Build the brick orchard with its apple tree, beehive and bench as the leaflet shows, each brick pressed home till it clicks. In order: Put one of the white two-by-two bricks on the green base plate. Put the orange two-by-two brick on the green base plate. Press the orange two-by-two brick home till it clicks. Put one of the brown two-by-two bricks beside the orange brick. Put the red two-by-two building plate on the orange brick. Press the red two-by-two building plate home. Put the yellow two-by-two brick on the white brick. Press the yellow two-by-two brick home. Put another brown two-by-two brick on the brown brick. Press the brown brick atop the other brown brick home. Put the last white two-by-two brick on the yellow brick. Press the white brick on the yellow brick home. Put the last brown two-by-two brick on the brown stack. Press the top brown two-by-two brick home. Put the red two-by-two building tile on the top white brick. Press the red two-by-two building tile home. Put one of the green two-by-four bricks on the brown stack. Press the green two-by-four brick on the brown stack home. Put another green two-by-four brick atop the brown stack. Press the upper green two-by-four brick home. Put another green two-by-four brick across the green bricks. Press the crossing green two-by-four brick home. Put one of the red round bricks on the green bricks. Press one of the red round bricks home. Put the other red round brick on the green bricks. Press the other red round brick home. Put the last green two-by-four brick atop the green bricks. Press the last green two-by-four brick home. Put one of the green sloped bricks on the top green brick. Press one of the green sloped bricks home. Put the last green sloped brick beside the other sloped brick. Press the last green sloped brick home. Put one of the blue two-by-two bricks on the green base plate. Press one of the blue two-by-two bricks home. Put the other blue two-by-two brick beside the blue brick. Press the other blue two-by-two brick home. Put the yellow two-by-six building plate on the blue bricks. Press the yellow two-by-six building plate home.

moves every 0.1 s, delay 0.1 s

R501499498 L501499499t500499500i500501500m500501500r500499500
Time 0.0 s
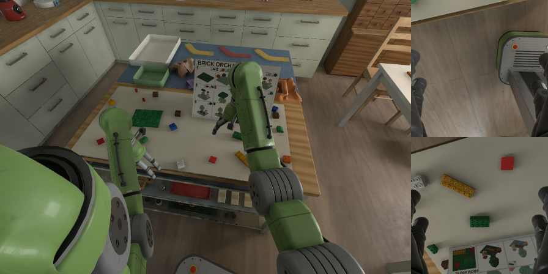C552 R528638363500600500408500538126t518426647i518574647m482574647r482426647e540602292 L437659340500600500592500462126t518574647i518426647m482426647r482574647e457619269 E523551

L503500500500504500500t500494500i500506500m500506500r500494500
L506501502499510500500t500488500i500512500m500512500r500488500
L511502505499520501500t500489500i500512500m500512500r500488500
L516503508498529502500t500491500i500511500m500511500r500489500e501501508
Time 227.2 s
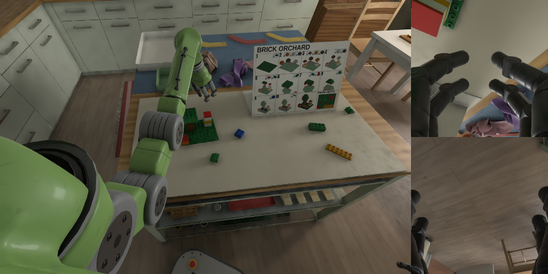C552 R649671241520598495528500596126t518426647i518574647m482574647r482426647e566634226 L498631412523596519436500577024t518520647i518480647m482480646r482520646e472593327 E524552

L442510527503474498500
L443510527503474499500
L444511527503474499500
L445513526503475499500
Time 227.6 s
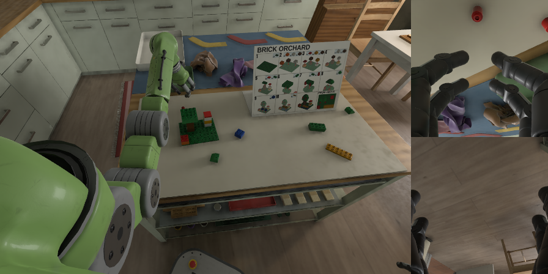C552 R649671241520598495528500596126t518426647i518574647m482574647r482426647e566634226 L470637425515594530410501543024t518520647i518480647m482480646r482520646e460594331 E524552

L450515523503476500500
L457516520503479500500
L471514514503485500500
L484510507502491501500
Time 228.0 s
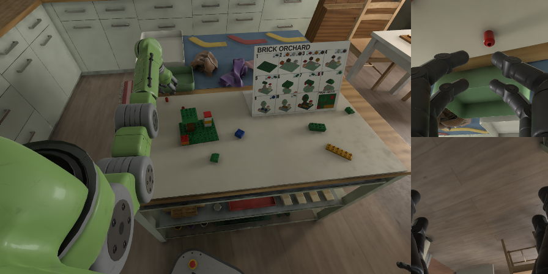C552 R649671241520598495528500596126t518426647i518574647m482574647r482426647e566634226 L453643434507593535401501517024t518520647i518480647m482480646r482520646e455592334 E524552

L494505502502496501500
hold
hold
hold
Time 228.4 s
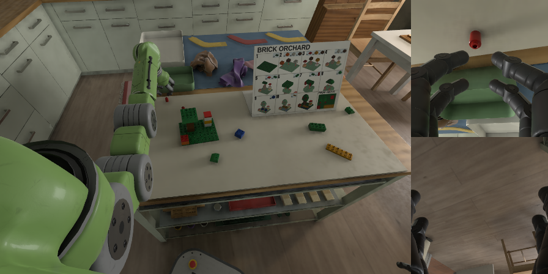C552 R649671241520598494528500596126t518426647i518574647m482574647r482426647e566634226 L450645435505593537401500511024t518520647i518480647m482480646r482520646e454593335 E524552

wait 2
L502498499
hold
L501499498
hold
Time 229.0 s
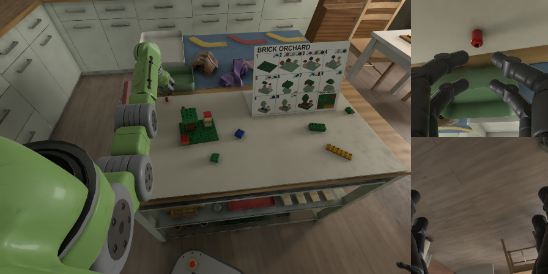C552 R649671241520598494528500596126t518426647i518574647m482574647r482426647e566634226 L451645435504593537401500511024t518520647i518480647m482480646r482520646e454593335 E524552

hold
L501504499500499500500
L502509499
L502514500
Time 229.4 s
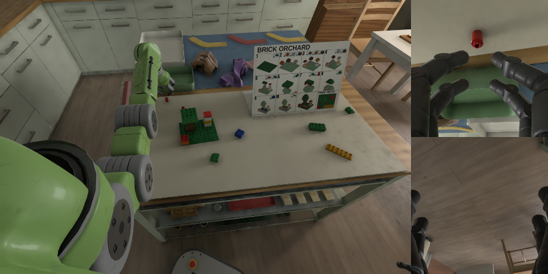C552 R649671241520598494528500596126t518426647i518574647m482574647r482426647e566634226 L451646435504593537401500510024t518520647i518480647m482480646r482520646e455594335 E524552

L501516500
L501513499
L500508498
L500503498
